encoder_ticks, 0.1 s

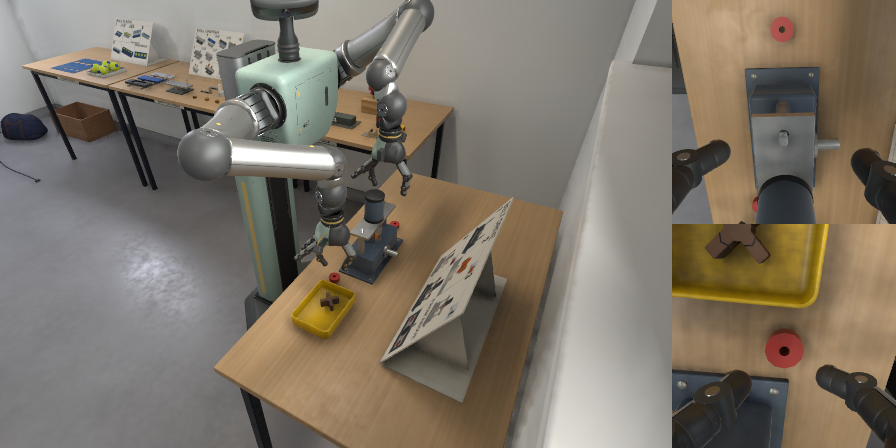R joints 118 63 -131 133 -70 -1 -34, 376 -307 864, 0 0 -100, -99 -17 0, 40, tips 0 -30 145, 23 102 129, 0 28 147, -23 102 129. L joints 126 -1 -108 103 -63 30 10, 423 -78 1005, 1 -1 -100, 100 -10 1, 77, tips 0 53 145, 23 -99 132, 0 -42 146, -23 -102 129. Torso joints 689. Base. Camera 820 -1002 1625, -42 68 -60, 86 51 -3
3395,2766,558,3564,1249,2034,1656,40,0,-30,145,23,102,129,0,28,147,-23,102,129,3480,2041,816,3222,1333,2389,2161,77,0,53,145,23,-99,132,0,-42,146,-23,-102,129,689,0,0,2048

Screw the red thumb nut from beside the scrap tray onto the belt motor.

3388,2771,559,3563,1251,2027,1652,40,0,-30,145,23,102,130,0,28,147,-23,103,129,3446,2094,776,3292,1357,2323,2137,58,0,44,145,23,-102,129,0,-30,146,-23,-102,130,690,0,0,2048
